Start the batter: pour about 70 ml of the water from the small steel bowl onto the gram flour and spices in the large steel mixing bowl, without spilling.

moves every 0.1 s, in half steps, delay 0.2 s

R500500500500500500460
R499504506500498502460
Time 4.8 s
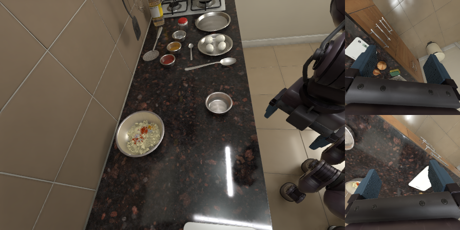C558 R554591294501600500563499422094e606517356 L612569215501600501562500422094e649554143

R498508516502494502460e505506511
R497516530503488506500e508512519
R493526548507482509460e518512524
R492536563509476513462e525512529
R491544573509472515500e534504523
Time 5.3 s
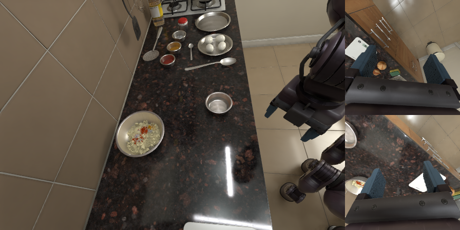C558 R553594300496600502569504427061e609518359 L612569215501600501562500422094e649554143

R488546579508470517500
R490548583510470517500
R488550581512468517500
R486554579510468517500
R484556581510470517500
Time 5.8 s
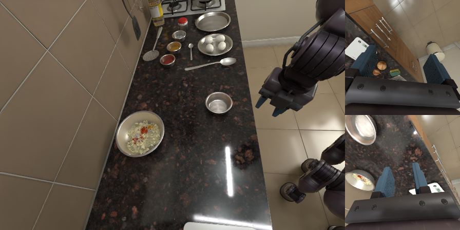C558 R550607320481598507583520449038e617517362 L612569215501600501562500422094e649554143

R484558579510470517500
R482562577510468517500
R479566572508468517500
R478570564507476515500
R477568548503488508500
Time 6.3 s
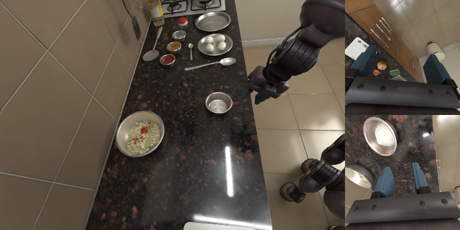C558 R547621339465593509589536473038e618517362 L612569215501600501562500422094e649554143

R479556530502496504500
R483540512
R490522503
hold
hold
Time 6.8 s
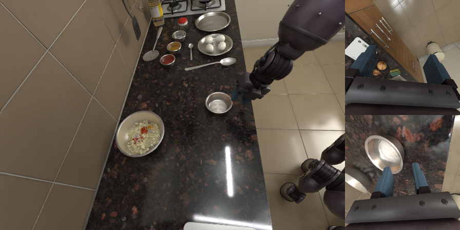C558 R541635348459591508589541482038e609524364 L612569215501600500562500422094e649554143

R500502500
R496506502
R492514501
R486526503
R481538506
R477544508
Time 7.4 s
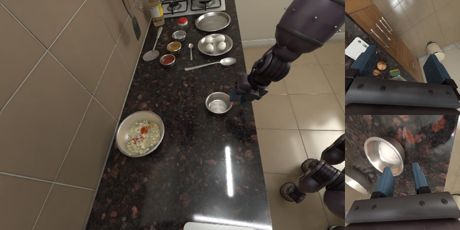C558 R540637348459591508589542482038e607526365 L612569215501600500562500422094e649554143

R477542506500500498500
R483532504
R490520503
R496508502
hold
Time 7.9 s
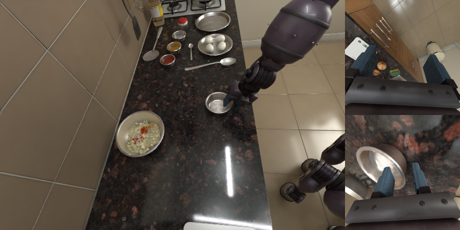C558 R535647350460591508590541482038e599534366 L612569215501600500562500422094e649554143

R500500500
R500500500502500500462
hold
hold
hold
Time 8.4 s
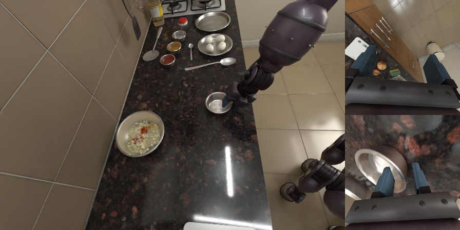C558 R535648350460591509589541482038e598535366 L612569215501600500562500422094e649554143

hold
hold
hold
R500502500
hold
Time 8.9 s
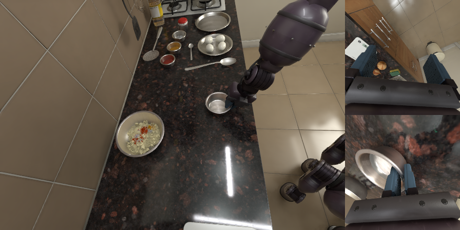C558 R535648350460591509589541482011e598535366 L612569215501600500562500422094e649554143

hold
hold
hold
R500490500498498500500
R498476500
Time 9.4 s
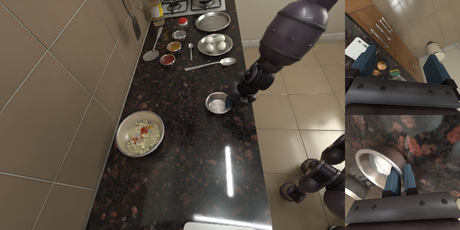C558 R535648350460591509589541482011e598535366 L612569215501600500562500422094e649554143

R488452499500498502500
R476434498502498502500
R450430493502494502500e513478493
R427442487500490500500e498500500
R409460483500486500500
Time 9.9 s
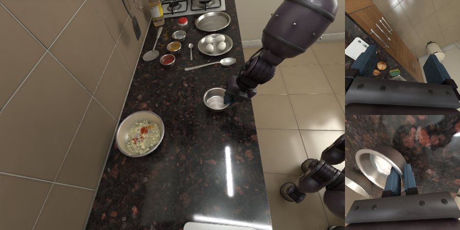C558 R531637349459591508590541484011e601529364 L612569215501600500562500422094e649553143

R405474483500486502500
R409480481500488502500
R421482484502488502500
R441486488502490502500
R463492492
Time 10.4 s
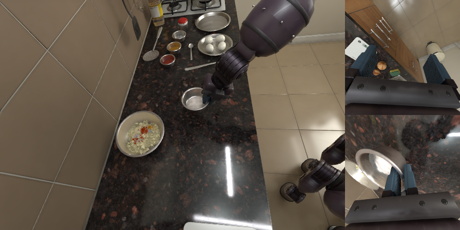C558 R507628345459591502591541495011e594537364 L612569215501600500562500422094e649553143

R482494496500498502500
hold
hold
hold
R500500500
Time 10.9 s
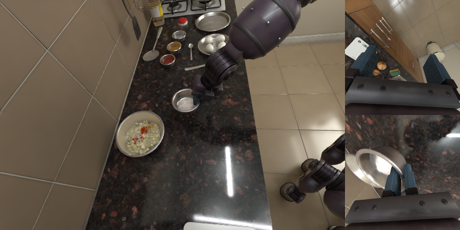C558 R502627344459591501591541497011e592540364 L612569215501600500562500422094e649553143

hold
hold
R488500497
R474500495500498502500
R451498491500490502500
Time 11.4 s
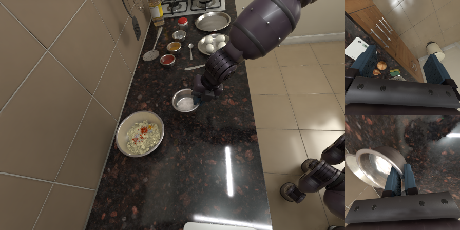C558 R501627344459591501591541497011e591540364 L612569215501600500562500422094e649553143

R433496491500482502500
R417494490502476502500
R407494487502474502500
R403494484506480503500
R407496483512490501500
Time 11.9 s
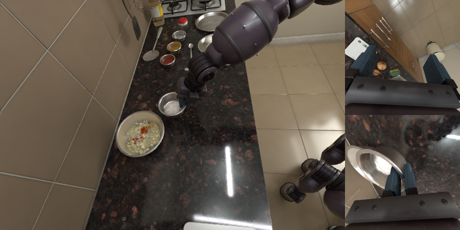C558 R486627342458591495590542510011e584549362 L612569215501600500562500422094e649553143

R423494484522496500500
R439492488528500499500
R453492491532500497500
R461496492534500497500
R469500491532500497500
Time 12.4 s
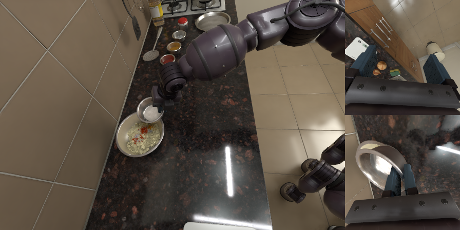C558 R466625338461592506590537523011e569565351 L612569215501600500562500422094e649553143

R475500491530502497500
R482498494524502498500
R490496495518500500500
R496494498514500499500
R498496498514500499500
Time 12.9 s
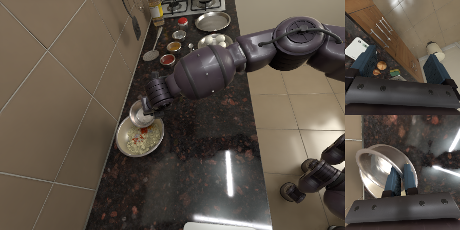C558 R459625337464588530591526531011e560573337 L612569215501600500562500422094e649553143

R498496498512500499500
R498496498512500499500
R500496498512500499500
R500498496512500499500
R500496496512500499500
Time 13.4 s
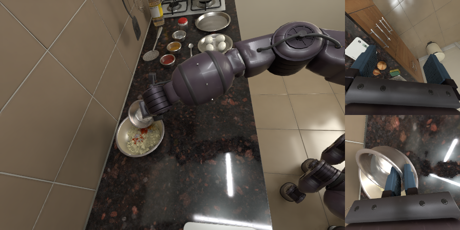C558 R459625336466585540592521534011e559573334 L612569215501600500562500422094e649553143

R498496498512500499500
R500496498510500499500e493494487
R500498498510500499500
R500496496512500499500
R500498496512500499500
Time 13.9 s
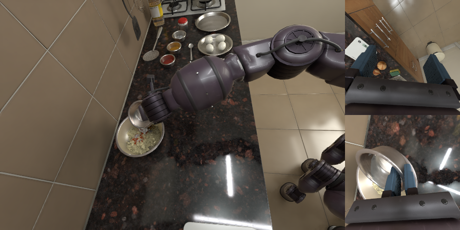C558 R459624336467581549592516536011e558573331 L612569215501600500562500422094e649553143

R498498496512500499500
R498498496512500499500
R498496496512500499500
R500496496512500499500
R500496496512500499500
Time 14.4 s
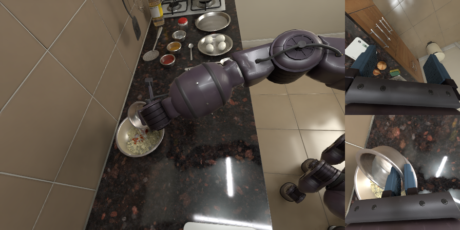C558 R459624335469576557592510537011e556574328 L612569215501600500562500422094e649553143

R500496496510500499500
R498496496510500499500
R498498496510500499500
hold
hold
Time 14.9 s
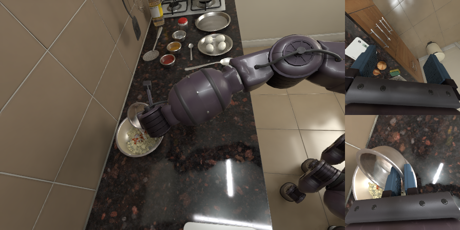C558 R459623334470571564592506538011e555575325 L612569215501600500562500422094e649553143

R502498500500500500500
hold
hold
hold
hold
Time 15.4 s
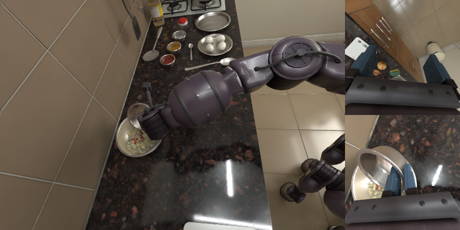C558 R459623333470570565592504538011e555575324 L612569215501600500562500422094e649553143

hold
hold
hold
hold
R500500502498500500500
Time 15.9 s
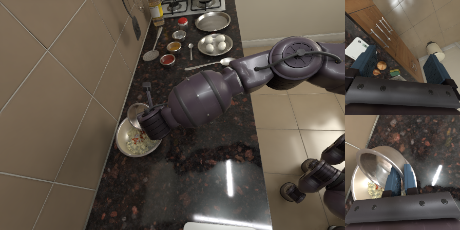C558 R459623333470570565592504538011e555575324 L612569215501600500562500422094e649553143

R499504506486500503500
R501506510472500503500
R503506512465500505500
R503504510463500504500
R501506508463500504500
